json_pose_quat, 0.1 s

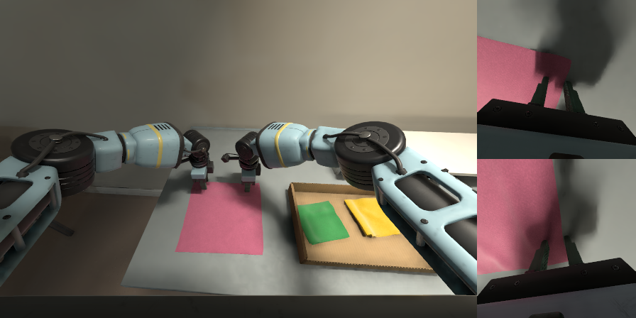R 564 -35 13, -2 0 -100, 100 -2 -2, 31. L 575 137 13, -2 0 -100, 100 -1 -2, 31. Base. Head 0 46. Camera 163 0 575, 70 0 -72, 0 -100 0
{"right": {"position": [0.564, -0.035, 0.013], "rotation": [0.009, -0.713, -0.701, 0.008], "gripper": 0.031}, "left": {"position": [0.575, 0.137, 0.013], "rotation": [0.008, -0.711, -0.703, 0.009], "gripper": 0.031}, "base": [0.000, 0.000, 0.000], "head": [-0.001, 0.798]}

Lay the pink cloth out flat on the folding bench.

{"right": {"position": [0.561, -0.035, 0.013], "rotation": [-0.012, -0.713, -0.701, -0.013]}, "left": {"position": [0.573, 0.138, 0.013], "rotation": [-0.014, -0.712, -0.702, -0.014]}}
